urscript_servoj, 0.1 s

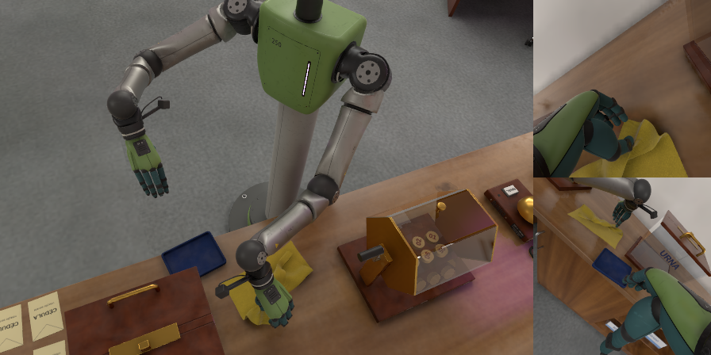R joints 56 36 -44 94 78 -79 -24, 570 -130 170, 1 0 -100, 39 92 0, 96, tips 15 -12 123, 21 106 124, 4 106 125, -13 107 122, -28 104 102. L joints 43 8 -10 66 -22 -101 72, 655 338 36, -3 -4 -100, -23 -97 5, 26, tips 15 -28 124, 21 -68 125, 4 -69 125, -13 -69 122, -27 -71 109. Camera 928 447 1094, -49 -29 -82, -59 81 6
servoj([0.9824, 0.6341, -0.7727, 1.6477, 1.3594, -1.3867, -0.4154]) # right
rq_move(0) # right
set_thumb([0.015, -0.012, 0.123]) # right
set_index([0.021, 0.106, 0.124]) # right
set_middle([0.004, 0.106, 0.125]) # right
set_ring([-0.013, 0.107, 0.122]) # right
set_little([-0.028, 0.104, 0.102]) # right
servoj([0.7589, 0.1476, -0.1662, 1.1480, -0.3759, -1.7655, 1.2636]) # left
rq_move(187) # left
set_thumb([0.015, -0.028, 0.124]) # left
set_index([0.021, -0.068, 0.125]) # left
set_middle([0.004, -0.069, 0.125]) # left
set_ring([-0.013, -0.069, 0.122]) # left
set_little([-0.027, -0.071, 0.109]) # left

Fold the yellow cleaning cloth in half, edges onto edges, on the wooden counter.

servoj([0.7552, 0.1469, -0.1670, 1.1432, -0.3759, -1.7574, 1.2653]) # left
rq_move(212) # left
set_thumb([0.016, -0.035, 0.121]) # left
set_index([0.021, -0.062, 0.124]) # left
set_middle([0.004, -0.065, 0.124]) # left
set_ring([-0.013, -0.068, 0.122]) # left
set_little([-0.027, -0.070, 0.109]) # left
